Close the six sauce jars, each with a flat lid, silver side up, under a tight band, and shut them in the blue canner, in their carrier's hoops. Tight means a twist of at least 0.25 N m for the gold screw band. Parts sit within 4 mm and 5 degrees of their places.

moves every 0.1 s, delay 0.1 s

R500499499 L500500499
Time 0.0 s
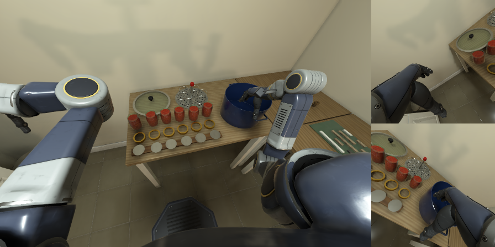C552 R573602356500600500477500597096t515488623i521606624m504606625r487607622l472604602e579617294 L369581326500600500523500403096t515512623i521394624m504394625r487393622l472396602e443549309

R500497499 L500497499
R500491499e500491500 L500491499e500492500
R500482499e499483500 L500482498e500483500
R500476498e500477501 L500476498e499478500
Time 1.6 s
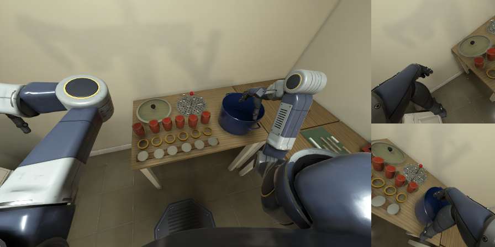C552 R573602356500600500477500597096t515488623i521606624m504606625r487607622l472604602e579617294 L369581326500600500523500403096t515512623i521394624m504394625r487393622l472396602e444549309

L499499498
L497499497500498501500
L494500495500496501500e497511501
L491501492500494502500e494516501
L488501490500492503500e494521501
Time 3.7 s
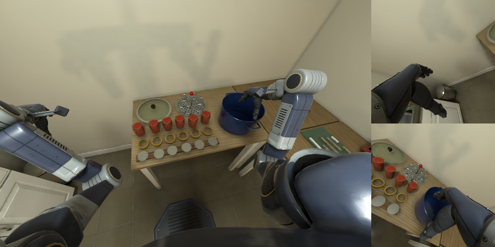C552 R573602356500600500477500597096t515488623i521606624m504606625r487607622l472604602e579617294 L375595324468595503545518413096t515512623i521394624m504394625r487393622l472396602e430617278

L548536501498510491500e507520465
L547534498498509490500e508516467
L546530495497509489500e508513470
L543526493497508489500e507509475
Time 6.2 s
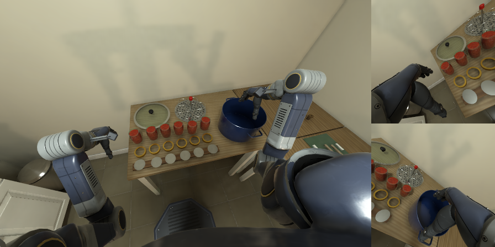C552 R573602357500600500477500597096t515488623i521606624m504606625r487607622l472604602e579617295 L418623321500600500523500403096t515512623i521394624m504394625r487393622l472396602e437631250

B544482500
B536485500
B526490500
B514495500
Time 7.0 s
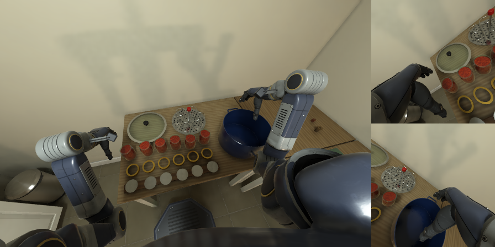C552 R573602356500600500477500597096t515488623i521606624m504606625r487607622l472604602e579617294 L418623320500600500523500403096t515512623i521394624m504394625r487393622l472396602e437631249

hold
hold
hold
hold
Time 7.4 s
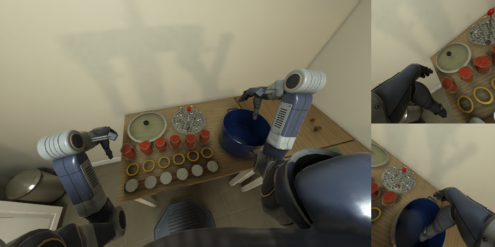C552 R573602356500600500477500597096t515488623i521606624m504606625r487607622l472604602e579617294 L418623321500600499523499403096t515512623i521394624m504394625r487393622l472396602e437631249

hold
hold
hold
Li501500500r500508501l500501501
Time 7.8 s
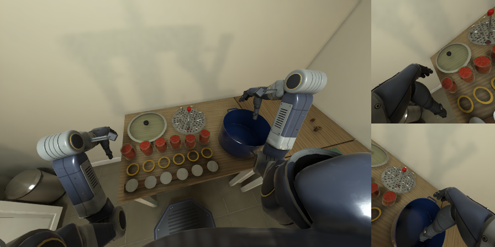C552 R573602356500600500477500597096t515488623i521606624m504606625r487607622l472604602e579617295 L418623321500600500523500403096t515512623i521394624m504394625r487393622l472396602e437631250

Li502500500m501500500r500538496l502520507
Li502500500m502500500r502563471l505552498
Lr502553450l507562471
Lr502525452l505540452
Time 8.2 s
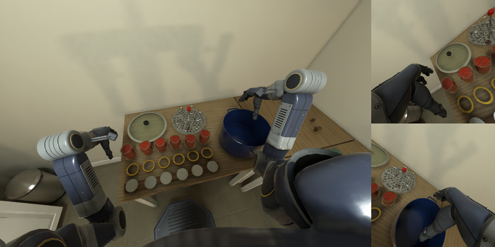C552 R573602356500600500477500597096t515488623i521606624m504606625r487607622l472604602e579617294 L418623321500600500523500403096t515512623i523395624m505394625r487435615l474421609e437631249

Lr501504474l502513464
Ll500500483
Lr500500498
Lr500500498l500499497
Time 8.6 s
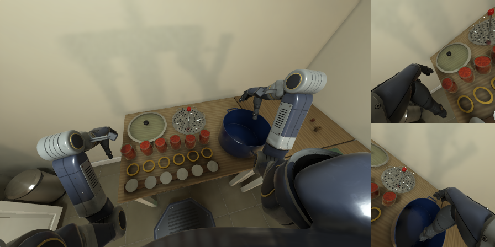C552 R573602356500600500477500597096t515488623i521606624m504606625r487607622l472604602e579617294 L418623321500600500523500403096t515512623i523394624m506394625r490460568l478462563e437631250

Ri501500500r500492501l500499501
Ri502500500m501500500r500462496l502480507
Rm502500500r502437471l505448498
Ri502500500r502447450l507438471 Ll501500500
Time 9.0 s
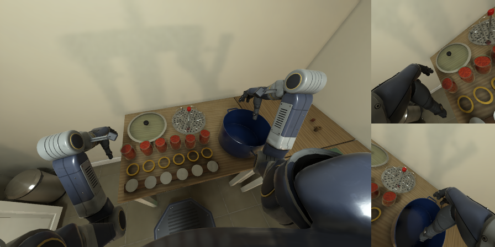C552 R573602356500600500477500597096t515488623i523605624m505606625r487565615l474579609e579617294 L418623321500600500523500403096t515512623i523394624m506394625r490460566l478461560e437631250

Rr502475452l505460452
Rr501496474l502487464
Rl500500483
Rr500500498
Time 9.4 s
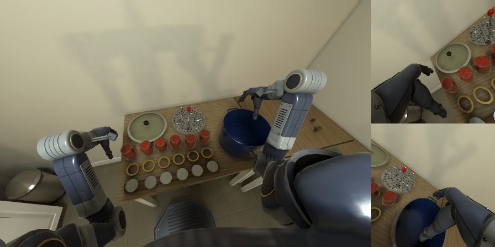C552 R573602356500600500477500597096t515488623i524605624m506606625r490540568l478538564e579617294 L418623321500600500523500403096t515512623i523394624m506394625r490460566l479461560e437631250

R497501498t500508501i500492501m500492500r500500498l500501497 L500501498t500492501i500508501m500508500
R494506496t500512501m500488500 L500504496500499500500t500488501m500512500
R488512494500499500500t500508501i500493501 L501508493t500492501i501507501
R481519492500498500500t500505500i500495500 L501511490500498500500t500495500i501505500
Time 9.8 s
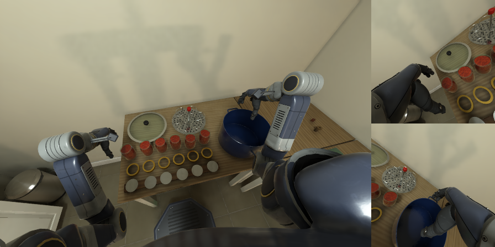C552 R571604356500600500477500597085t515497624i524598625m506597625r490540566l478539560e578618293 L419624320500600499523500403085t515503624i523402625m506403625r490460566l479461560e438631248

R473527489500498500500t500508501i500495500m500497500r500500499l501500499 L500513488500497500500t500492501i500505501m500503500r500500499l500500499
R465534485500498500500t500501500i500498500m500499500r500501500l501500500 L500517485500497500500t500499500i500502500m500501500r500500501l500500499
R460538482501497500500t500499500 L501522482501496500500t500501500r500500501l500501500
R459541479501497500500r500500501 L502526479501495500500l500500501
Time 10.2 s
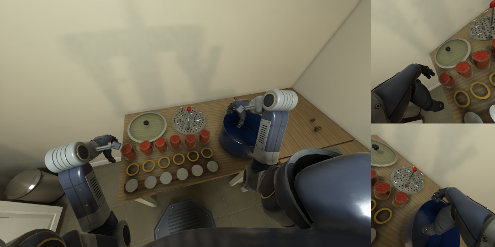C552 R558617351500600500474500597076t515502625i524593626m506593625r490540566l479539559e569626283 L419631315500600499527500404077t515498625i524407626m506407625r490460566l479461559e443633240

R459542477500497500500 L503529477500495500500
R460541477500497500500 L504531475500495500500r500500499
R461540475500497500500 L503532474500495500500
R462539472500497500500 L502532475500494500500
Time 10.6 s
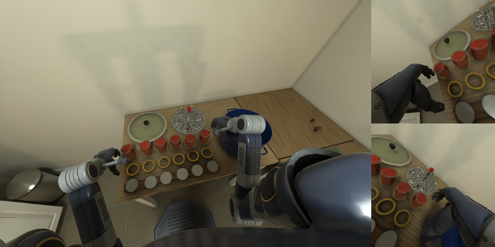C552 R540636342500600500470500595079t515500625i524594626m506593625r490540566l479539560e553633261 L421645305500600500535500406079t515500625i524406626m506407625r490460566l478461560e454631221

R461537468500497500500 L503531476500494500500
R461534465500497500500 L502529478501495500500
R462530461501497500500 L501527480501496500500
R464526456501497500500e501474443 L502525483500496500500
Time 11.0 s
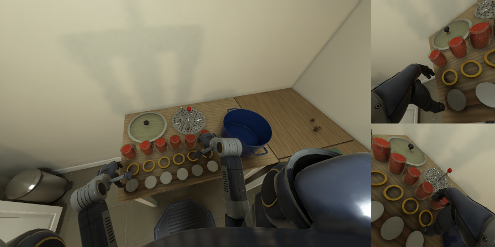C552 R523652328500600500465500594079t515500625i524594626m506593625r490540566l479539560e540629236 L421658295500600500542500409079t515500625i524406626m506407625r490460566l478461560e465624206

R470524458500497500500e511475452 L503522486500497500500
R477525466500497500500 L503519489500498501500
R483525476 L501515493
R490525486 L501513495500499500500
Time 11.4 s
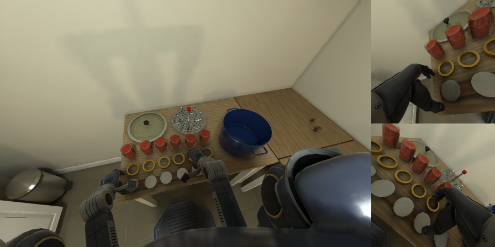C552 R511663311501600500461500592079t515500625i524594626m506593625r490540566l479539560e541618215 L422668290500600500546500411079t515500625i524406626m506407625r490460566l478461560e471619199

R495521493 L501510497
R498514498 L500507499
R500508500 L500504500
R501504500 L501502500
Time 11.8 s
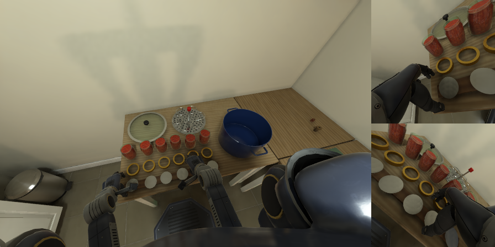C552 R508671309500600500461500592079t515500625i524594626m506593625r490540566l479539560e541615211 L422672289500600500547500412079t515500625i524406626m506407625r490460566l478461560e472618198

hold
R500500500
R500500500
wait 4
L501500501
hold
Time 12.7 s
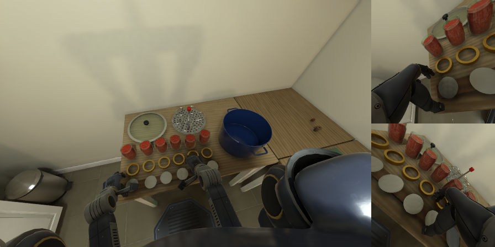C552 R508672309500600500461500592079t515500625i524594626m506593625r490540566l479539560e541615211 L422672289500600500547500412079t515500625i524406626m506407625r490460566l478461560e471618198

hold
hold
Re506502501
Re518505505
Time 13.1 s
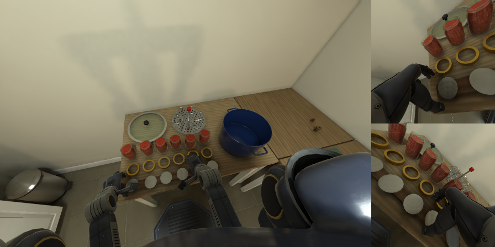C552 R508672309500600500461500592079t515500625i524594626m506593625r490540566l479539560e541615211 L422672289500600500547500412079t515500625i524406626m506407625r490460566l478461560e471618198

Re525507507
Re526507509
Re525507510
Re524506511
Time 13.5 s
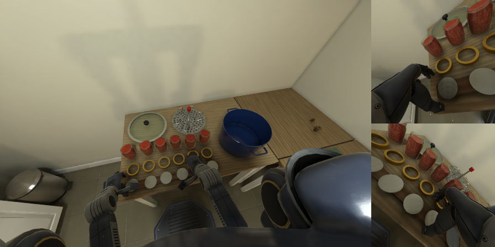C552 R508672309500600500461500592079t515500625i524594626m506593625r490540566l479539560e551618214 L422672289500600500547500412079t515500625i524406626m506407625r490460566l478461560e471618198

Re523505511
Re522505512
Re522504513
Re521503513
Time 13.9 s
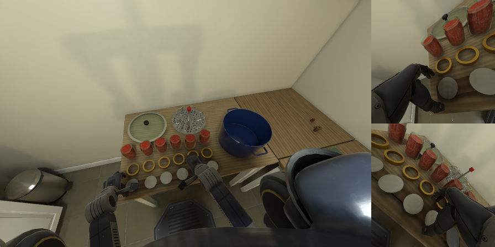C552 R508672309500600500461500592079t515500625i524594626m506593625r490540566l479539560e561620219 L422672289500600500547500412079t515500625i524406626m506407625r490460566l478461560e471618198

Re520503514
Re515503511
hold
hold
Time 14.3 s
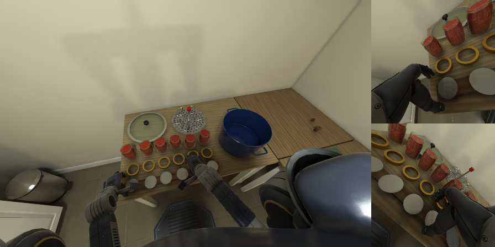C552 R508672309500600500461500592079t515500625i524594626m506593625r490540566l479539560e569621224 L422672289500600500547500412079t515500625i524406626m506407625r490460566l478461560e471618198

hold
R500504499 L500505499t500503500i500497500m500496500
R501508500 L500510499
R502512500 L500512500
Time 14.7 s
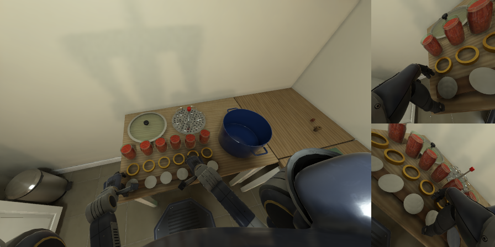C552 R508673309500600500461500592079t515500625i524594626m506593625r490540566l479539560e569621225 L422674289500600500547500412083t515502625i524404626m506404625r490460566l478461560e471618198

R502515500 L500513500t500501500
R501514500 L500512499
R499511500 L500509499
R499507500 L503507500
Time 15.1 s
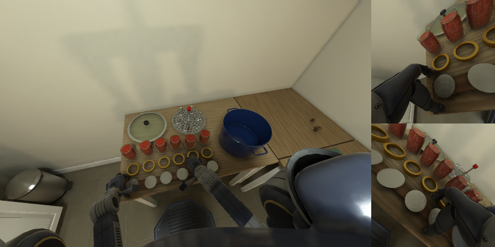C552 R509679309500600500461500592079t515500625i524594626m506593625r490540566l479539560e569621225 L422679289500600500547500412086t515504625i524403626m506403625r490460566l478461560e471618198

R500505500 L505505501
R507503501 L507503502
R514501503 L508501502
R515501503 L509500502
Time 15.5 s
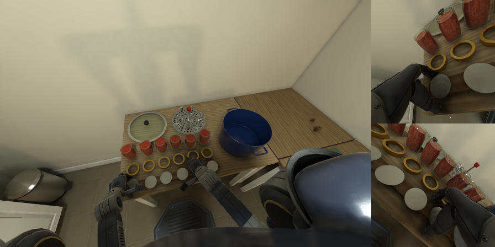C552 R511681309500600500461500592079t515500625i524594626m506593625r490540566l479539560e569621224 L425681290500600500547500412086t515504625i524403626m506403625r490460566l478461560e472618198

R514501503 L509500503
R512500503 L508500502
R509500502 L506500500
R505500501 L503500500
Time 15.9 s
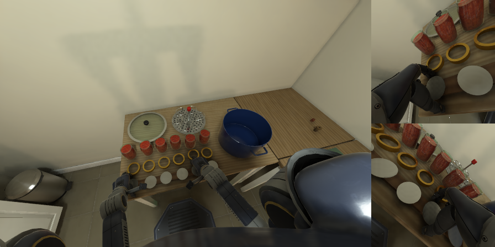C552 R516681311500600500461500592079t515500625i524594626m506593625r490540566l479539560e571620223 L428681291500600500547500412086t515504625i524403626m506403625r490460566l478461560e473617198

hold
Rm501501500
hold
Rt500503500i500497500m500496500 L500499499t500496500i500503500m500504500
Rt500511500i500489500m500489500 Lt500489500i500511500m500512500
Lt500489500i500511500m500512500
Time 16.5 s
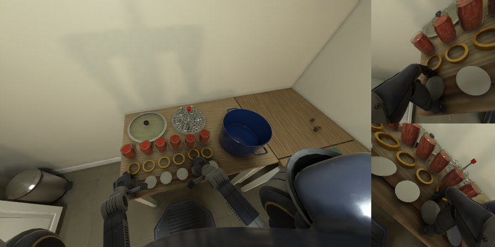C552 R517681311500600500461500592078t515500625i524593626m507593625r490540566l479539560e571620223 L429681291500600500547500412084t515503625i524404626m506404625r490460566l478461560e473617198

Rt500501500i500501500m500500499r500500499l500500499 Lt500490500i500510500m500506500
Rt500500499i500499500m500498500l500500499 Lt500497500i500504500m500505500
Rt500499500 Lt500497500i500503500
Rt500501500 L500500500t500501500i500499500m500501500l500500499
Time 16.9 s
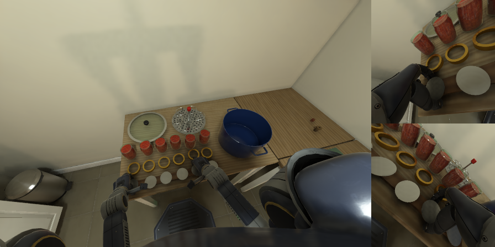C552 R517681311500600500461500592065t515507625i524587626m506586625r490540566l479539559e571620223 L429681291500600500547500412061t515491625i524416626m506415625r490460566l478461560e473617198

Rt500503500l500500501 Lt500500499i500500499r500500499
Rt500502500i500501500l500500501 Lt500499500i500501500m501500500
Rt500502500l500500499 Lt500499500l501500499
Ri500500499m500499500l501500500 Lr500500501l501500500
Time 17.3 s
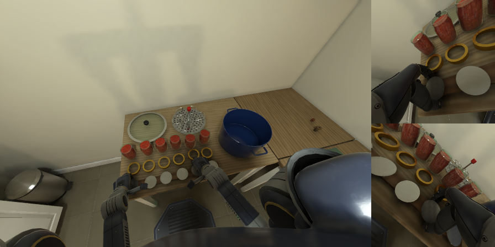C552 R517681311500600500461500592059t515509624i524584626m506583625r490540566l479539560e571620223 L429681291500600500547500412060t515491624i524416625m506416625r490460565l478461559e473617198

Rt500501500i500499500l500500499 Lt500498500
Rt500501500r500500499 Lr500499500
R500496500t500502500i500499500r500500501 Ll500500499
R500492499r500500499 Lr500500499
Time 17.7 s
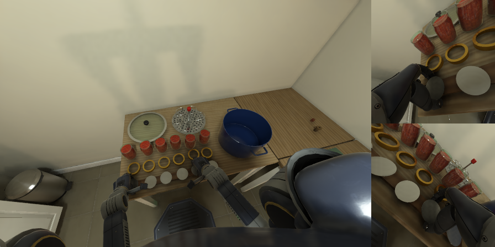C552 R517681311500600500461500592058t515510624i524584626m506582625r490540565l478539559e571620223 L429681291500600500547500412058t515490624i524417626m507417625r490460566l479461559e473617198

R500487499m500499500 L500496499r500500499
R499482500i500499500 L500491499i500501500
R497475503 L500485499
R494471507 L500478500t500499500e493500495
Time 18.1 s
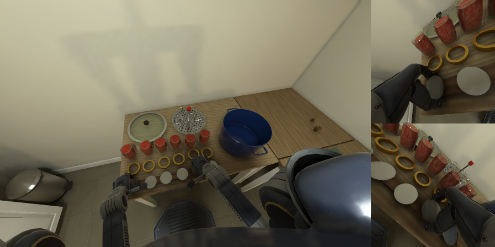C552 R517676311500600500461500592057t515511624i524584625m506582625r490540565l478539559e571619222 L429679291500600500547500412058t515489624i524417626m507417625r490460564l479461558e473617198

R488470514i500499500 L500471503e491502497
R482471521m500501500l501500500 L498466507m500501500
R478475528 L495463517t500499500
R475480532 L491464528
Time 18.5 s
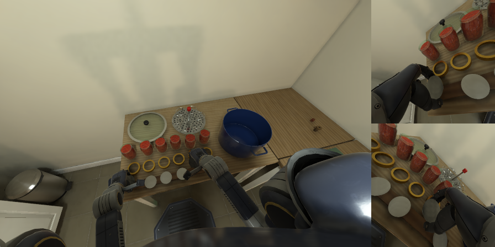C552 R512663317500600500461500592056t515511624i524583625m506582625r490540565l478539558e567625230 L429667292500600501547501412057t515489624i524417626m507417625r490460564l479461558e471618197

R472483535 L487471538
R470486536 L485479544t500499500
R470488536 L484485548
R471490535 L484489550
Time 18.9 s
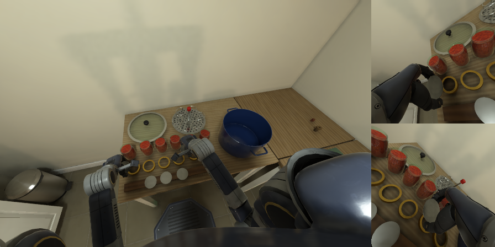C552 R500655332501600500461500592056t515511624i524583625m506582625r490540565l479539558e554632250 L424654308500600500547500412056t515489624i524418626m507418625r490460564l479461558e459629215

R475491532 L486491546
R479493527 L489493539
R483498521 L492499531
R487502515 L494504522
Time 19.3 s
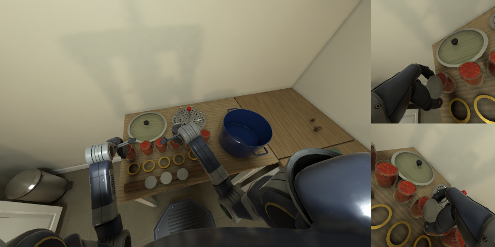C552 R489652346501600500461501592056t515511624i524583625m506582625r490540565l479539558e544632267 L418650328500600500547499412056t515489624i524418626m507418625r490460564l479461558e444633236

R493505508 L497507511
R498506502 L499507503
R500504499 L500505500
R501502499 L501503499
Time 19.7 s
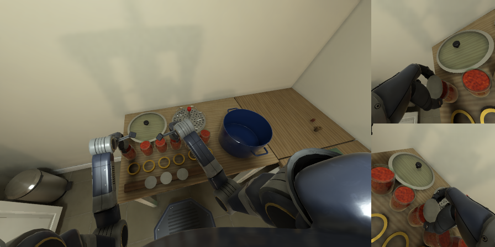C552 R485654351501600500461500592056t515511624i524583625m506582625r490540565l479539558e542632271 L416653334500600500547500412056t515488624i524418626m507418625r490460564l479461558e441633240

hold
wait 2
R500500499 L500499499
hold
L500499498
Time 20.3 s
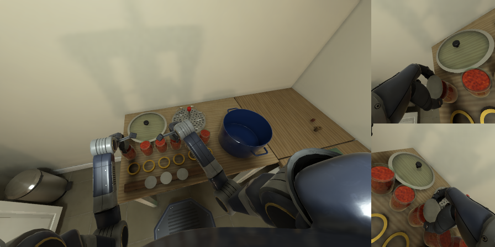C552 R485654351500600500461500592056t515511624i524583625m506582625r490540565l479539558e542632271 L416654335500600500547500412056t515488624i524418626m507418625r490460564l479461558e442633240

hold
Lr500500501
hold
hold
R501501497501500495500 L501502499495500504500
